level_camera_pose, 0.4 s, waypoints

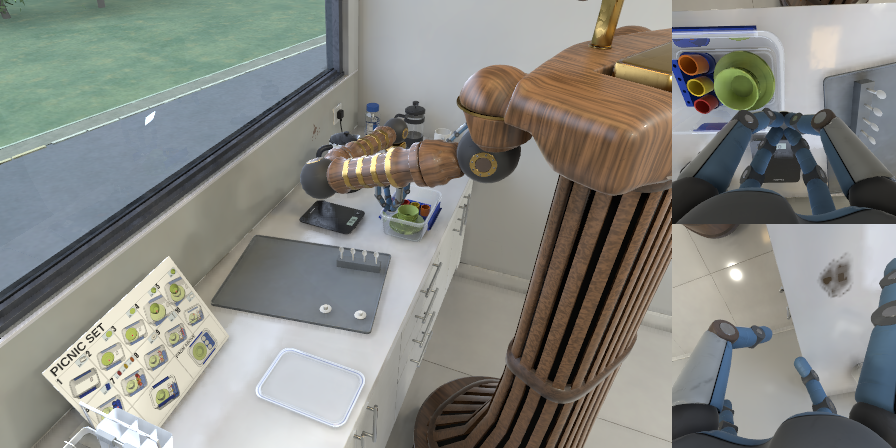R 582 933 1872, -1 100 -2, -7 2 100, 53, tips 0 -37 179, 146 0 158, 0 36 179, -146 0 157. L 181 950 1467, 0 100 -1, 32 -1 -95, 9, tips 0 14 178, 14 1 179, 0 -14 178, -14 0 179. Base. Camera 1102, -1 57 82, 100 2 0
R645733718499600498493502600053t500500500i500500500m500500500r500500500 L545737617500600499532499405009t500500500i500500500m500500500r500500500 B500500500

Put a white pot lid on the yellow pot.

Ri501500500 L562739654500600500533500406000t500491495i484500491m500514492r516501491
